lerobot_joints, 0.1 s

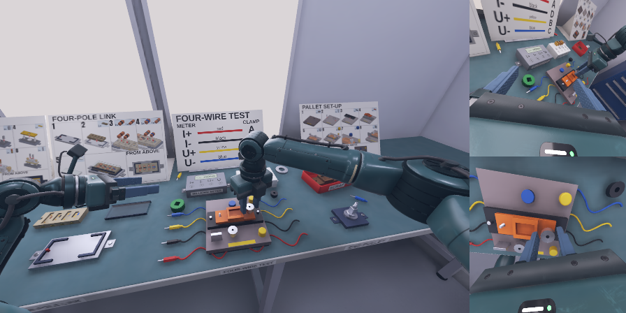R joints 90 8 -91 79 90 -88 -148, 477 30 67, 1 1 -100, 63 -77 0, 35. L joints -10 43 34 130 -94 69 -5, 415 311 165, 72 -56 -40, -48 -83 28, 110. Torso joints 247. Base. Camera 118 15 458, 85 14 -51, 17 -99 0
{"right_j1.pos": 89.9, "right_j2.pos": 7.6, "right_j3.pos": -91.0, "right_j4.pos": 79.0, "right_j5.pos": 89.7, "right_j6.pos": -88.2, "right_j7.pos": -147.8, "right_grip.pos": 32, "left_j1.pos": -10.0, "left_j2.pos": 43.2, "left_j3.pos": 34.4, "left_j4.pos": 130.0, "left_j5.pos": -93.6, "left_j6.pos": 69.2, "left_j7.pos": -4.8, "left_grip.pos": 100, "t1.pos": 246.5, "forward.pos": 0.0, "left.pos": 0.0, "turn_left.pos": 0.0}

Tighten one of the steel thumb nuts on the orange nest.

{"right_j1.pos": 89.9, "right_j2.pos": 7.6, "right_j3.pos": -91.0, "right_j4.pos": 79.0, "right_j5.pos": 89.7, "right_j6.pos": -88.2, "right_j7.pos": -147.8, "right_grip.pos": 0, "left_j1.pos": -10.0, "left_j2.pos": 43.2, "left_j3.pos": 34.4, "left_j4.pos": 130.0, "left_j5.pos": -93.6, "left_j6.pos": 69.1, "left_j7.pos": -4.9, "left_grip.pos": 100, "t1.pos": 246.5, "forward.pos": -0.2, "left.pos": 0.0, "turn_left.pos": 0.0}
